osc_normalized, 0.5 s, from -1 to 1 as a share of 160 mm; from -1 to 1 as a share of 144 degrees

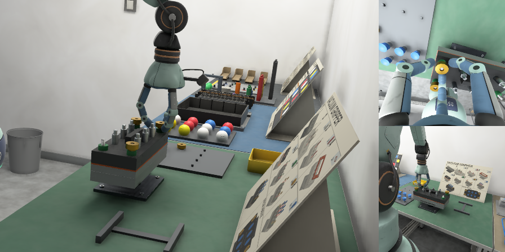R 439 61 130, -1 0 -100, -43 -90 0, 31, tips 0 -24 146, 20 13 146, -19 12 146. Base. Camera 530 -1017 401, -2 97 -24, 99 4 10

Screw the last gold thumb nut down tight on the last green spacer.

[0.000, 0.008, 0.091, 0.000, 0.000, 0.003, 0.47, 0.000, 0.000, 0.000, 0.000, 0.000, 0.000, -0.005, -0.006, 0.007, 0.000, 0.000, 0.000]
